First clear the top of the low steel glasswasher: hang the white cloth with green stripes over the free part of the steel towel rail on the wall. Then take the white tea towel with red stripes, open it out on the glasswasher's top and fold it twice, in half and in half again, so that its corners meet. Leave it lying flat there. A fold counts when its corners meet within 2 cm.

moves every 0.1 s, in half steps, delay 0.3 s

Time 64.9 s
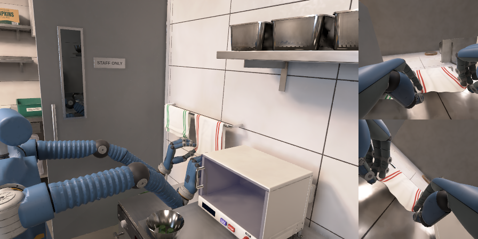C513 R555632577589469535471405488000t527559698i537584700m507585700r478591693e458615489 L528631622595469507531595503004t527443698i536409700m507418699r478416694e389627596

Rt501513496i500490497m500497498r500494500 Lt500495500i500505500
Rt503525491i499483494m501494497 Lt500494500i500506500
R496496499t504534486i499478491m501492495 Lt500493499
Rt504533487 Lt500492498i500507498m500502499
Rm501493496 Lt502479493i499514495m501505497
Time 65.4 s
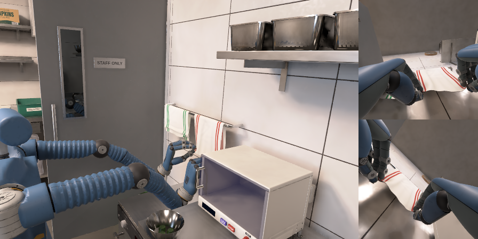C513 R554633576589469535471405488000t526562699i537583701m507580699r478582694e458615489 L527633621595469507531595503000t527438699i537414701m507420700r478419694e389627596

Lt503468488i499520492m501508496
Lt504466486i499522491m501509495
R495496497 L493494497
hold
R495494497
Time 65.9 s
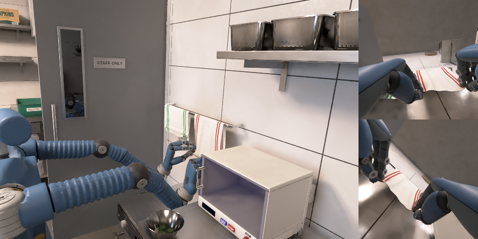C513 R554633576589469535471405489000t527564698i540583701m508579699r478581694e458615489 L527633621595469507531595503000t526435699i537416701m507421699r478419694e389627596

hold
hold
hold
hold
hold
